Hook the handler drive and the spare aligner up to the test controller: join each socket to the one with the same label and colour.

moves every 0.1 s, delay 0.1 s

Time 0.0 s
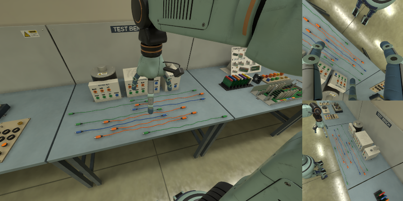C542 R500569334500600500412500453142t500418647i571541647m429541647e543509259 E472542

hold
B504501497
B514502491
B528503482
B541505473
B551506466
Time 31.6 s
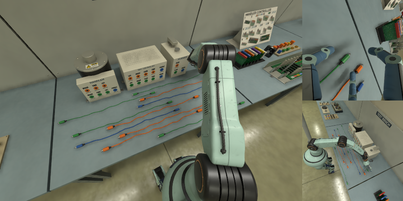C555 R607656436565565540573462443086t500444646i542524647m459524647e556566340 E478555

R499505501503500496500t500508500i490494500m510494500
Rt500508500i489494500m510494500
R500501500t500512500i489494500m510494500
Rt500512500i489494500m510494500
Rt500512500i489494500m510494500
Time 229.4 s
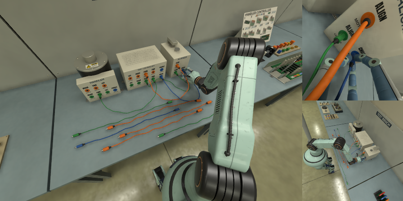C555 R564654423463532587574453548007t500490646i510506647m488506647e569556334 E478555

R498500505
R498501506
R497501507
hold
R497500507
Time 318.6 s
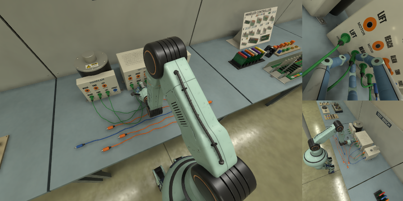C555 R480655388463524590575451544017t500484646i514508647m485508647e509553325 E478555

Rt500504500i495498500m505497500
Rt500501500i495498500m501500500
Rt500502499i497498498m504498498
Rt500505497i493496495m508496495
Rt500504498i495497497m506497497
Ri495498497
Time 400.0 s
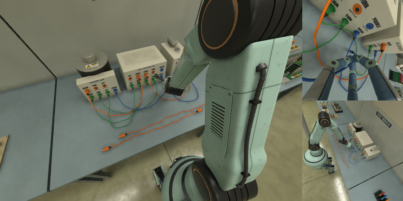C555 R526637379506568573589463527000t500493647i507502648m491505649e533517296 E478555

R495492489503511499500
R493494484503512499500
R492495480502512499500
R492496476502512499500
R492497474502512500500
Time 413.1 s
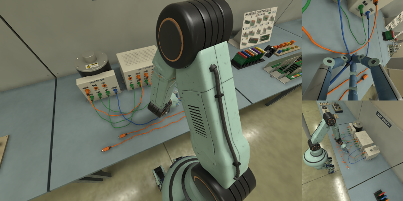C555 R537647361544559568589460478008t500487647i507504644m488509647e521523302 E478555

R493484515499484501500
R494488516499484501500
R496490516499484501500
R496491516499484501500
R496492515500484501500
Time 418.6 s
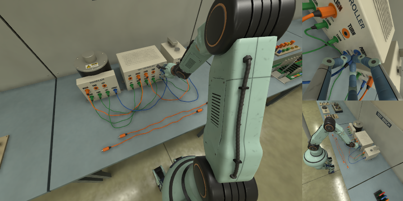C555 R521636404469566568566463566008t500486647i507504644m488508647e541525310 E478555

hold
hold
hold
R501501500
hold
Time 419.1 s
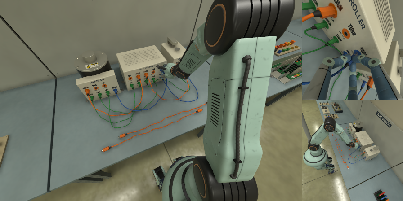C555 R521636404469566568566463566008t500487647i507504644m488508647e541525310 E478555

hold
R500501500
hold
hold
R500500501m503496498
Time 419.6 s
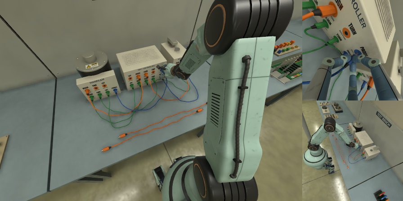C555 R521637404469566568566463566008t500487647i507504644m488508647e541525310 E478555

hold
R499500501
hold
hold
hold
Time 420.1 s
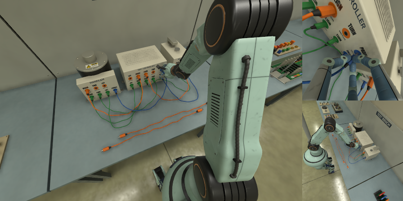C555 R521636405469566568566463566008t500486647i507504644m487508647e541525310 E478555

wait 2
R500500501
R500499502
R499499502
R499499502
R499498503
hold
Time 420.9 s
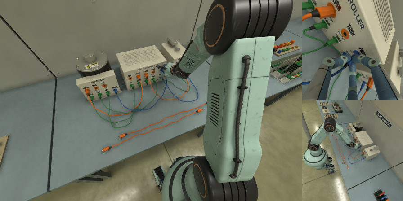C555 R521636405469566568566463566008t500487647i507504644m487508647e541525311 E478555

R499499503
Rm505497498
Rt500505498i499500500m506497498
R499500502i498499499
Rt500506497m507496497
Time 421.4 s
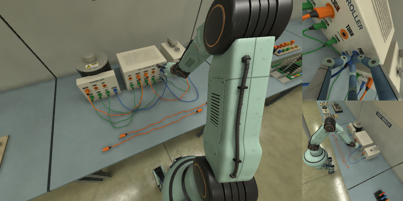C555 R521636406469566568566463566008t500487646i506504644m487508647e541525311 E478555

hold
hold
Rm507495497
Ri498499499m508494496
R499501502t500506497
R499501503
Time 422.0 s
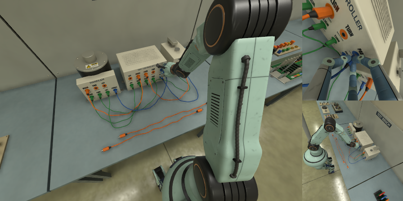C555 R521636406469566568566463566007t500487646i506503644m488508647e541525311 E478555

R498501503
hold
R498500503
hold
R500500501
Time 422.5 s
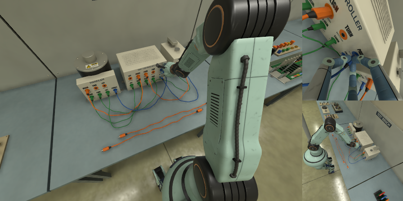C555 R520636407469566568566463566006t500487646i505503643m487508647e541525311 E478555

R500501500
hold
hold
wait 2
Ri498500499m508494496
R499500501t500510495i494497496m512491493
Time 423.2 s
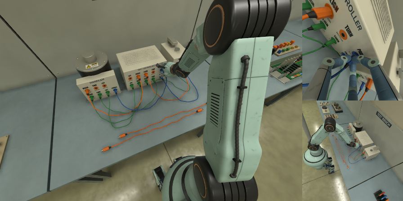C555 R520636406469566568566463566006t500487646i505503643m488508647e541525311 E478555

R499500502t500511495i492497495m513490492
hold
R499500503i493497496
Ri494497497
R498501504
R498501505
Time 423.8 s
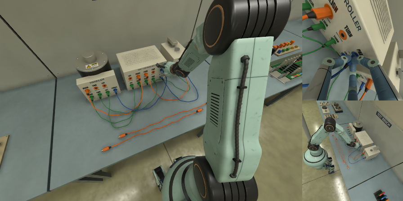C555 R520635407469566568566463566005t500487646i504502642m488508647e541525311 E478555

R498501505
R498500506i496498498m515492492
R497500506
R500501500500500500500i498500499m514491492
R501502498i496497498m511491493
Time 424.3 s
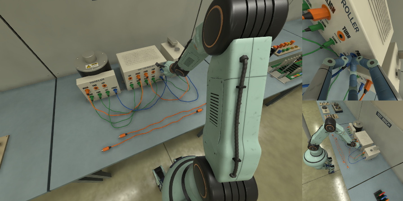C555 R520635408469566568566463566000t500490645i502502642m491508646e540526311 E478555

hold
hold
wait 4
R501502497t500503498i501500500m506493496
R502502495t500495500i510505503m497498499
R503502494t500489502i516508505m491502501
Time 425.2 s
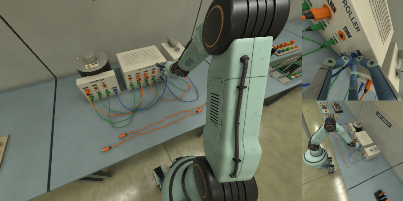C555 R520635407469566568566463566001t500490645i502502642m492509646e541525311 E478555

R503501493t500489502m489502501
R502501494t500490502m489503502
R501501495501500501500t500497500i504503501m494502501
R500503497507500503500m499501500
R500504499514501506500i501501500m501500500
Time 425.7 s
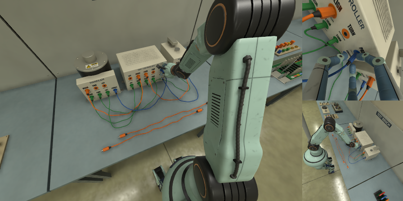C555 R521636404468566569566463566027t500478647i517510647m481511647e541525310 E478555

R501505501518502507500t500501500
R501505501519502507500
R500506501518501507500
R500506501517501507500
R500504500511501505500
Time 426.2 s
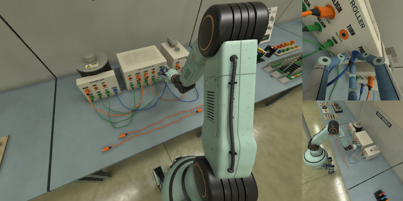C555 R521638405464538585572454552026t500479647i518511647m481511647e542533319 E478555

hold
hold
R500500500501500500500
hold
R500501500
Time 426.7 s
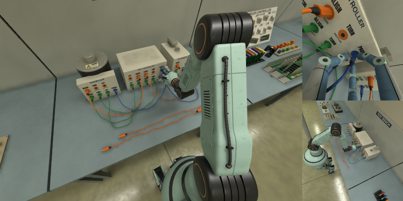C555 R521638405463528589575452546026t500479647i518511647m481511647e542538323 E478555

hold
hold
R500500501t500505500i495497500m505497500
hold
Rt500505500m505497500
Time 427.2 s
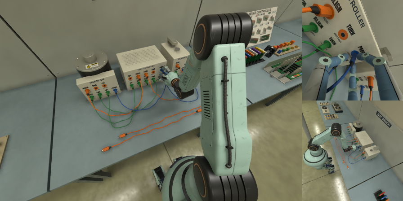C555 R521638405463528589575452546020t500482647i515509647m484509647e542538324 E478555

Rt500505500i495497500m505497500
Rt500505500i495497500m505497500
Rt500505500i495497500m505497500
Rt500501499i498498498m503498498
Rt500504498i493496496m507496496
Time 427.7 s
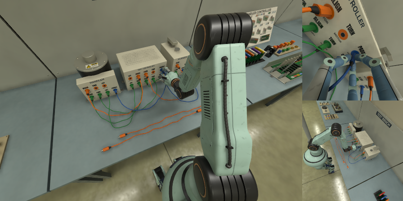C555 R521638405463528589575452546011t500487647i512507648m488507648e542538324 E478555

Rt500506497i492495495m508495495
Rt500505497i493496496m506497496
Rt500504498i494497497m505497497
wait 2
R500500500t500507497i490495495m509495495
Rt500512494i485491491m515492491
R500500501t500513493i482490489m517491489
R499500502
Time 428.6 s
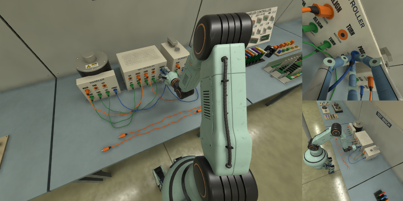C555 R521638405463528589575452546009t500488646i511506647m489506646e542538324 E478555

R499500502
R499500503t500513493i482489488m518491489
R499500504t500515491i479488486m520489487
R498500504t500517490i477487484m522488485
R498500505t500518490m523488485
R498501506t500517490
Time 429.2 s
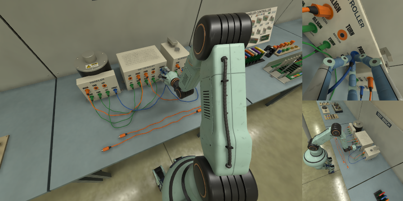C555 R520638406463528589575452546008t500489646i510506646m489505646e541538324 E478555

R498501507i477486484
hold
R497501507
hold
R498501506
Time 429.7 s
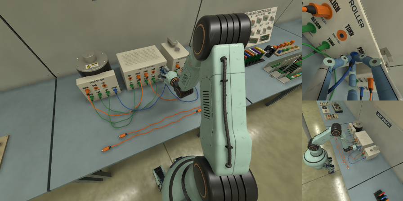C555 R520638407463528589575452546008t500489646i510506646m490505646e541538324 E478555

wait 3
Rm523490485
hold
hold
R499500502
R500499499t500513493i482489489m518492490
R501499498t500505498i494496497m507497497
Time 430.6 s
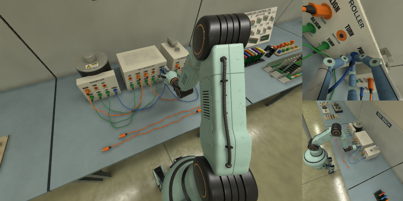C555 R520638406463528589575452546008t500489646i511506646m489506646e541538324 E478555

Rt500499500i501500500m499500500
Rt500497500i502501500m498501500
R501500497t500495499i504502499m496502499
R503500492t500490499i508505499m492505499
R505500489t500492500i507504500
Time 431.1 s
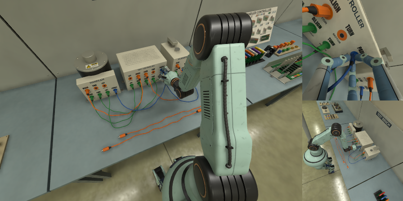C555 R521638405463528589575452546016t500484646i514508646m486507646e541538324 E478555

R504500492t500495501m495504501
hold
hold
hold
R504491492496501499500t500499500
R508483483493503498500i501501500m499500500
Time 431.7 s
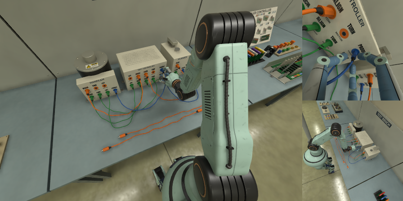C555 R522638403463528589575452546030t500477646i520511646m480512647e542537323 E478555

R511482475491506497500
R514486473490509497500
R517493477492513498500
R519498480495516499500
R521500484496517500500
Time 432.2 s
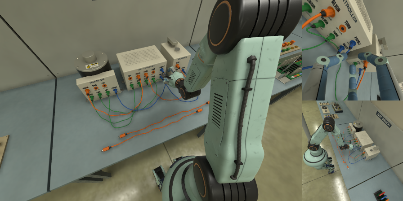C555 R530631390480543588580456540032t500476646i521512646m479512647e541521306 E478555

R524500487496518500500
R525500489496518500500
R526500489496517500500
R527500490496517500500
R528501491496518500500
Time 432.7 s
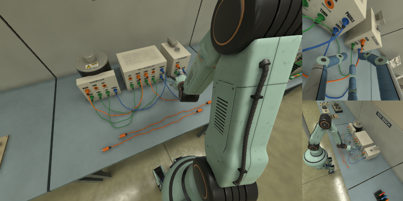C555 R545631383507549587589458516032t500476646i521512646m479512647e540518300 E478555

R528501491496518500500
R526502490496517499500
R525503490497518499500
R526504490498519500500
R525506489499518500500
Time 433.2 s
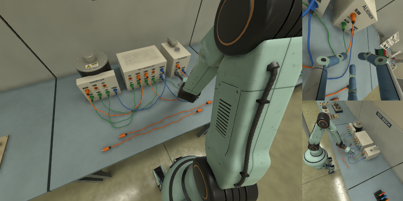C555 R558632377532554578591459492032t500476646i521512646m479512647e539517298 E478555

R524509488499518500500
R524513488499518500500
R524515488499518500500
R525517488499518500500
R525519488499518501500
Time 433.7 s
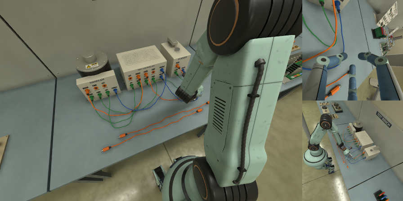C555 R572638370554556563584459464032t500476646i521512646m479512647e539520303 E478555

R525521487499518501500
R525523486499518500500
R525525486499517500500
R524526487500516500500
R518524489500513500500
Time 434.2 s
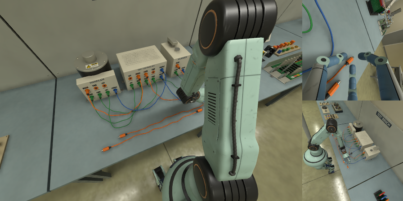C555 R587650363571558541568459439032t500476646i521512646m479512647e540529315 E478555

R513519491500509500500
R506510495
R502503499500501500500
R500500500
hold
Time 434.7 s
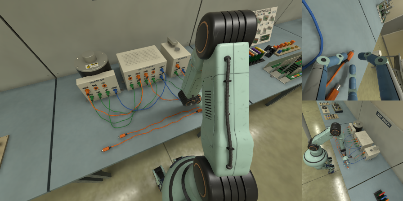C555 R593658359576558531559460430032t500476646i521512646m479512647e542536322 E478555

hold
R504502503
R509505505499499499500
R508507505
R505507503
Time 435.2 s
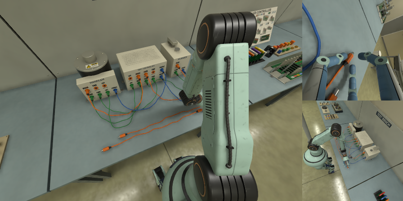C555 R595659360576557531559458431032t500476646i521512646m479512647e544538324 E478555

R502506501
R501504500
R500504500
R500504500
R500503500
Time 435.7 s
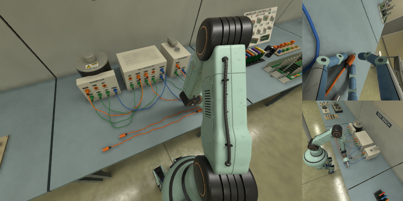C555 R596662361576557531559458431032t500477646i521512646m479512647e544540326 E478555

hold
Rt500498501
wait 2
Rt500510501i491494500m510494500
hold
Rt500507500i493495500m507496500
Rt500503498i496498498m505497497
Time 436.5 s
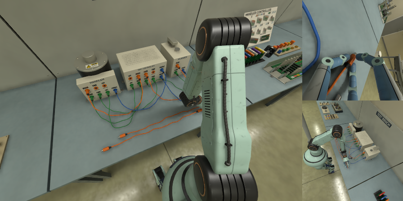C555 R596662361576557531559459431017t500484648i514508647m485510648e544541326 E478555

Rm504496496
Rt500502498
Rm502496498
hold
hold
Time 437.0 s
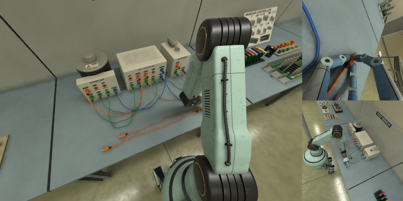C555 R596662361576557531559458431015t500483646i511507645m486509646e544541326 E478555

hold
hold
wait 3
R500491500m501496499
R500481500500499500500
R498474500500495500500
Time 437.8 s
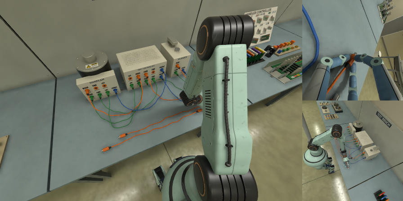C555 R596660361576557531559458431015t500483646i511507645m486509646e544539325 E478555

R495469502500490500500
R488467504500487501500
R481468507500485501500
R476472509501485500500
R473475511501485500500
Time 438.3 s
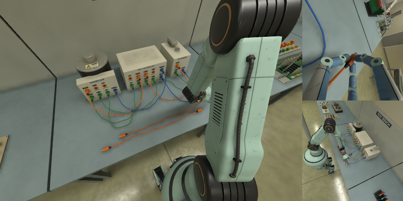C555 R589643363567558547573459445015t500483646i511507645m485509646e544525310 E478555

R472477511500485500500
R473480510499484500500
R473482511500484501500
R473484511500484501500t500503498m503496498
R472485511499484501500t500503499
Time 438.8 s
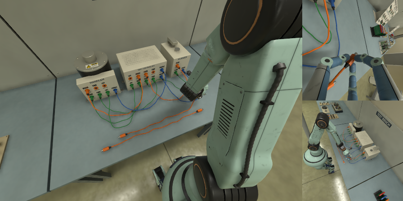C555 R572631370549558565587459471015t500483646i511507645m485509646e541515295 E478555

R471486512499484501500
R471487512499484500500t500504499i499499499m504496498
R470488512499484500500m503496499
R470491511499484501500t500504498m504496498
R470494509499483501500t500504498i498499499m505494497
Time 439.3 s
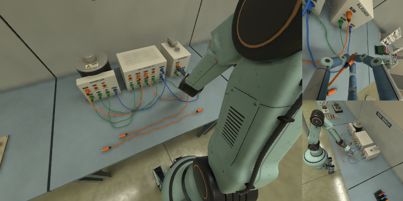C555 R557625376529559575591459497015t500484646i511506644m485509647e541512288 E478555

R470496509500483501500t500505498m506494496
R469498511500484501500t500506498i497498499m507493496
R469501511500484501500t500507497i497498498m508493495
R469503511500483501500m507493496
R469506510500484501500i498499499
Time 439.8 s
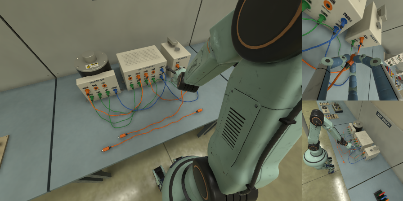C555 R539624382505560580588460525012t500485646i508505643m486509646e540511287 E478555

R469508510500484500500m507492496
R468509510500483500500
R468510510500483501500
R467512509502485501500
R467515509504487502500
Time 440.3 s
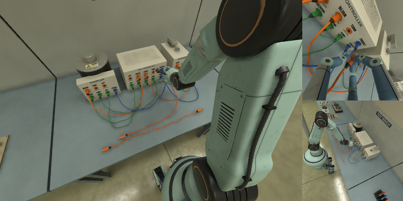C555 R519629388479559578576460551011t500485646i508505643m486509646e538516297 E478555

R470518510505489503500
R476519512506490503500
R484513515
R492506515502498501500
R496502509t500505497i501501500m505492496
